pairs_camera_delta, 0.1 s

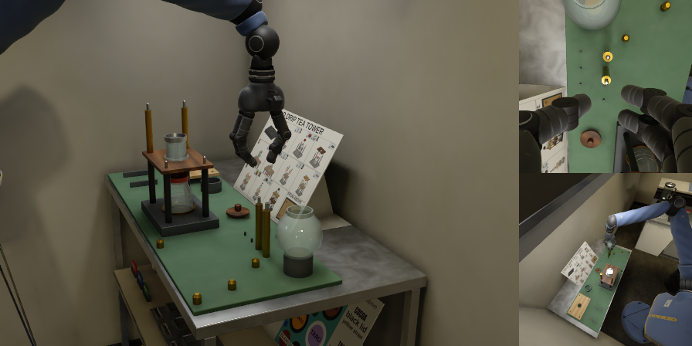R 3 -41 1398, -1 95 30, -92 11 -39, 31, tips 0 -28 177, 15 26 178, -15 26 178. Base. Camera 643, 1 -95 -31

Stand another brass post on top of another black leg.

position x=-1 y=+45 z=+13 rotation rx=+0.1 ry=+0.0 rz=-0.1 grip=+1 thumb thumb_x=+0 thumb_y=+0 thumb_z=+0 index index_x=+0 index_y=+0 index_z=+0 middle middle_x=+0 middle_y=+0 middle_z=+0
